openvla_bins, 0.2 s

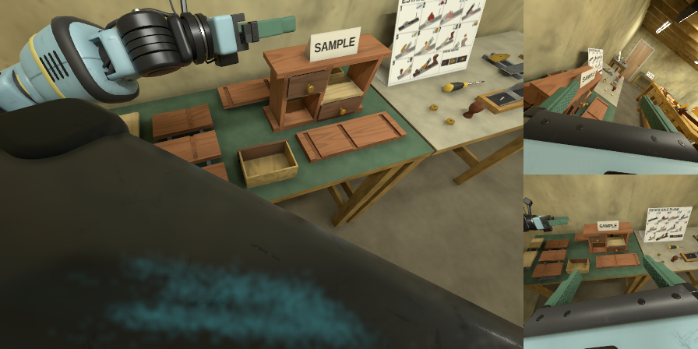R 315 -75 102, -17 -46 87, 93 -38 -2, 110. L 14 -272 375, 86 -39 32, 49 48 -73, 110. Base. Head 29 58. Camera 536, 0 -53 -85

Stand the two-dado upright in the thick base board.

128 128 128 128 128 128 255 128 128 128 128 128 128 255 128 128 128 128 128
